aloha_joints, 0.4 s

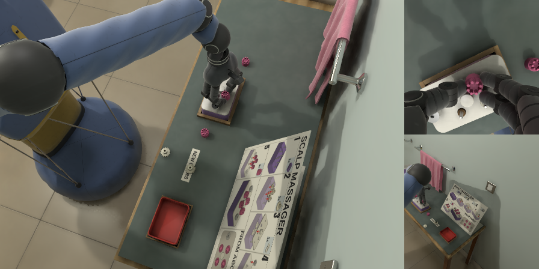R joints 127 -8 -119 95 -55 28 -57, 688 254 88, 11 -1 -99, -33 -94 -3, 16, tips 0 -17 174, 15 21 178, -15 23 176. Torso joints 480. Camera 942 -239 1114, -23 30 -93, 87 48 -5
[2.224, -0.138, -2.074, 1.662, -0.952, 0.485, -0.988, 0.11, 0.000, -0.017, 0.174, 0.015, 0.021, 0.178, -0.015, 0.023, 0.176, 0.480]

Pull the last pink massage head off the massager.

[2.203, -0.134, -2.085, 1.612, -0.950, 0.592, -1.072, 0.07, 0.000, -0.015, 0.174, 0.015, 0.020, 0.177, -0.015, 0.016, 0.175, 0.480]
